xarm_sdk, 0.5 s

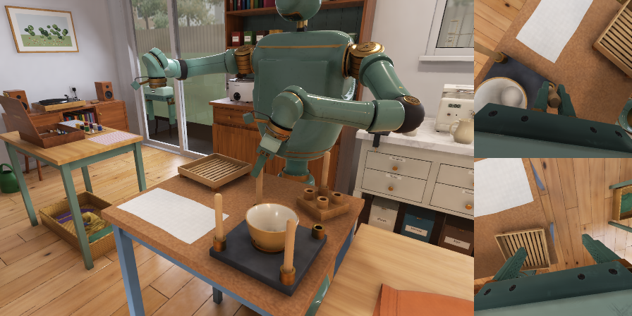R 422 -383 1089, 0 0 -100, 0 -100 0, 110. L 488 94 1015, 14 -38 -91, -94 -34 0, 17. Base. Camera 1102 479 1334, -75 -55 -36, -59 81 -1
right.set_servo_cartesian([421.7, -382.6, 1088.6, 180.0, 0.0, 0.1])
right.set_gripper_position(850)
left.set_servo_cartesian([487.9, 93.8, 1014.6, -179.8, -23.9, -70.1])
left.set_gripper_position(133)
base.move(0.0, 0.0, 0.0)

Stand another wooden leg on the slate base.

right.set_servo_cartesian([421.6, -382.7, 1088.6, 180.0, 0.0, 0.1])
left.set_servo_cartesian([486.9, 94.1, 1007.7, -179.8, -24.0, -70.0])
left.set_gripper_position(2)
base.move(0.1, 0.1, 0.0)
